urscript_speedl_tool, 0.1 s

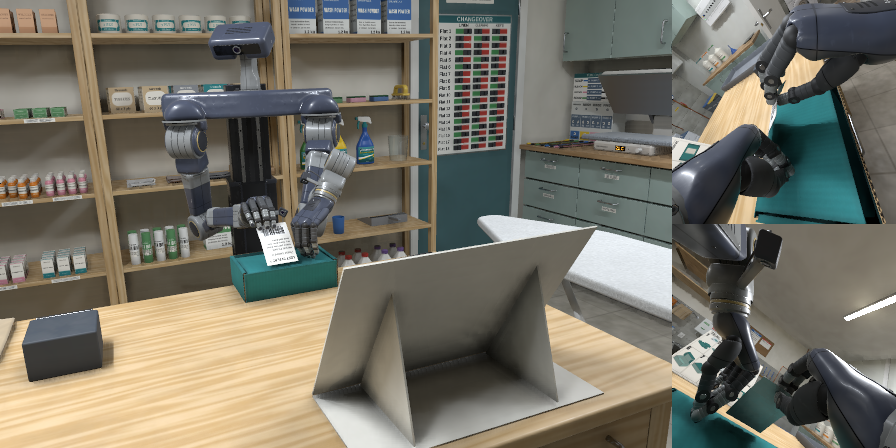R -173 335 1300, 33 41 -85, 15 -91 -38, 0, tips 17 44 122, 21 55 125, 4 56 125, -13 51 121, -27 53 109. L -87 402 1304, -1 100 -2, 69 2 73, 0, tips 12 -48 122, 20 -47 124, 4 -49 124, -13 -51 122, -28 -53 109. Base. Camera 1347, -1 25 97, 100 3 0

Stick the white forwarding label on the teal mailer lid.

speedl(in_tool([0.000, -0.061, -0.008, -0.12, 0.00, 0.02]), a=5) # right
rq_move(255) # right
set_thumb([0.000, 0.000, 0.000]) # right
set_index([0.000, 0.000, 0.000]) # right
set_middle([0.000, 0.000, 0.000]) # right
set_ring([0.000, 0.000, 0.000]) # right
set_little([0.000, 0.000, 0.000]) # right
speedl(in_tool([0.000, 0.000, 0.000, 0.00, 0.00, 0.00]), a=5) # left
rq_move(254) # left
set_thumb([0.000, 0.000, 0.000]) # left
set_index([0.000, 0.000, 0.000]) # left
set_middle([0.000, 0.000, 0.000]) # left
set_ring([0.000, 0.000, 0.000]) # left
set_little([0.000, 0.000, 0.000]) # left
set_base([0.000, 0.000, 0.00])
